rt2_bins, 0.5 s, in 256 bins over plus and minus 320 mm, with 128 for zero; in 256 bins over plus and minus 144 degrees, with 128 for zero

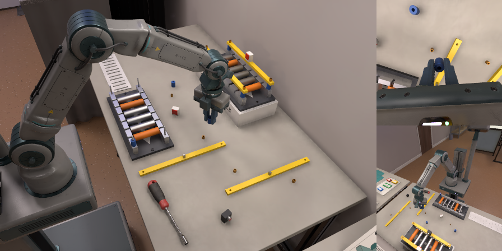R 610 -58 113, 1 0 -100, 48 -88 1, 17. Base. Camera 234 -697 843, 29 63 -72, 91 -41 1

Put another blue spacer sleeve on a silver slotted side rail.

0 82 144 140 128 128 128 255 128 128 128
